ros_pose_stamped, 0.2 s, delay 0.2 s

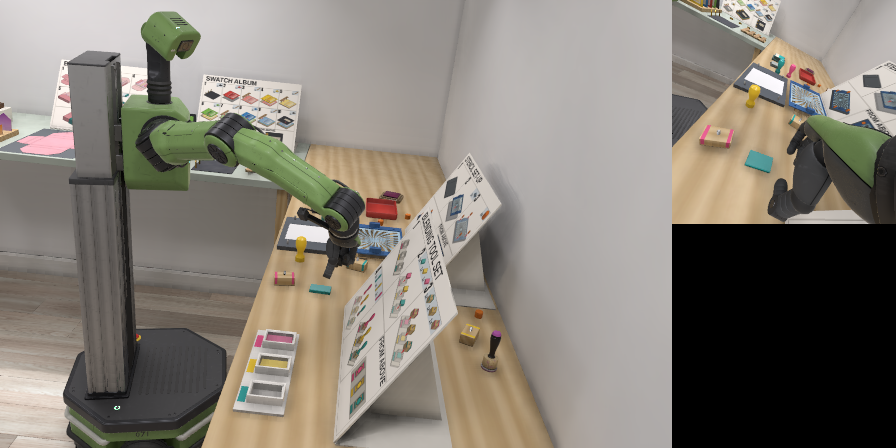R 471 -508 67, -11 1 -99, 46 89 -4, 25, tips 16 19 106, 16 75 107, 6 44 74, -10 40 66. Base. Camera 214 -1641 675, 20 90 -39, 98 -18 10
pose: {position: {x: 0.4712, y: -0.5083, z: 0.0671}, orientation: {x: -0.239, y: -0.969, z: 0.010, w: 0.054}}
gripper: {position: 0.0247}
thumb: {thumb_x: 0.0165, thumb_y: 0.0194, thumb_z: 0.1060}
index: {index_x: 0.0163, index_y: 0.0746, index_z: 0.1074}
middle: {middle_x: 0.0060, middle_y: 0.0435, middle_z: 0.0744}
ring: {ring_x: -0.0097, ring_y: 0.0401, ring_z: 0.0660}
base: {forward: 0.0000, left: 0.0000, turn_left: 0.000}

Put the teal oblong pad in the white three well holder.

pose: {position: {x: 0.4585, y: -0.4771, z: 0.0424}, orientation: {x: -0.158, y: -0.986, z: -0.010, w: 0.049}}
gripper: {position: 0.0248}
thumb: {thumb_x: 0.0166, thumb_y: 0.0192, thumb_z: 0.1060}
index: {index_x: 0.0159, index_y: 0.0745, index_z: 0.1074}
middle: {middle_x: 0.0060, middle_y: 0.0436, middle_z: 0.0740}
ring: {ring_x: -0.0097, ring_y: 0.0400, ring_z: 0.0661}
